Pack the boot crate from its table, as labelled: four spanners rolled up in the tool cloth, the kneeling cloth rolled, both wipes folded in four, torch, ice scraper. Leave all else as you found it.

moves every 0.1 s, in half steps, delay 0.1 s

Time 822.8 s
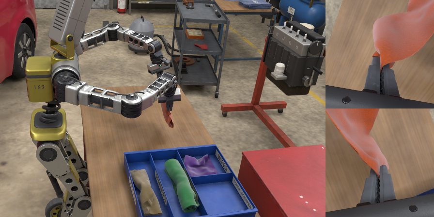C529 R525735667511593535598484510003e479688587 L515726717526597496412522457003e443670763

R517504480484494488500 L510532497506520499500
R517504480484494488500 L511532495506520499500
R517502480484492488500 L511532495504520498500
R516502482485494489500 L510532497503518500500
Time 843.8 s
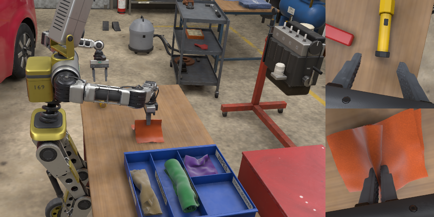C529 R499766683501600500480500598006e483693615 L422756779509593464403501477060e347694783

R506460492502518501500e502474487 Le500502500
R506466492504524501500e502480484
R505470494506526499500 Le498506499
R508470493506528499500 L500500500
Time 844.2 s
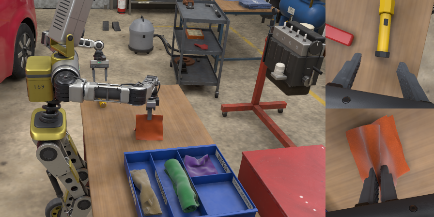C529 R500758681500600502494498600006e483688612 L422756779509593464403501477060e347694783

R508472493504528501500
R508466493504528501500
R509468492504528501500e499476482
R509470492506528499500e499476482
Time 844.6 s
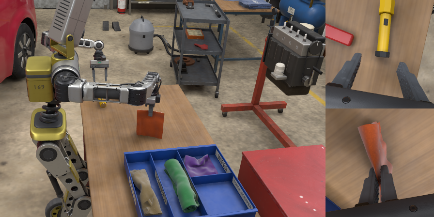C529 R501751680501600505515494599006e483686608 L422756779509593464403501477060e347694783

R509470492506526499500e499482482
R509470492504526498500e499490484
R509474492504528498500e497486483
R506480492505528496500e497490480
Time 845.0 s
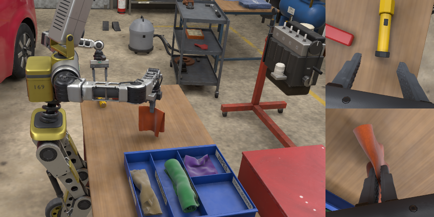C529 R503745678504600509534491593006e483682604 L422756779509593464403501477060e347694783

R509482492505526496500e497490480
R510484490506526495500
R510488490505526494500
R508486489505526494500
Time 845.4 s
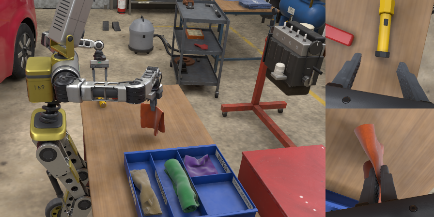C529 R505741676509599512552485584006e482680600 L422756779509593464403501477060e347695783

R508486489505526494500
R508486489506526495500
R510486490506528495500
R510486490505528494500
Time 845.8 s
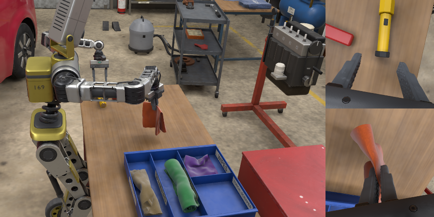C529 R507738673516598513566479572006e482678597 L422756779509593464403501477060e347695783

R509488487505526494500
R507488488505526494500
R508486489505526494500
R509486487505526494500
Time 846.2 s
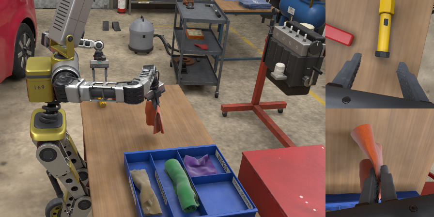C529 R508736671524596512578474556006e481677594 L422756779509593464403501477060e347695783

R511486488505526494500
R509486487506526495500
R508486489506526495500e496486492
R509486487505528494500
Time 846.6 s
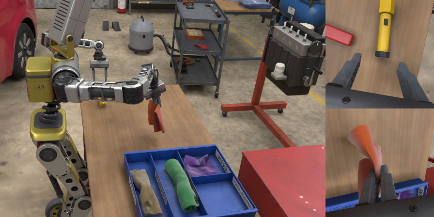C529 R511733668530595511586468539006e480675592 L422756779509593464403501477060e347695783

R509486487505528494500
R509488487505524494500
R506492492504516495500
hold
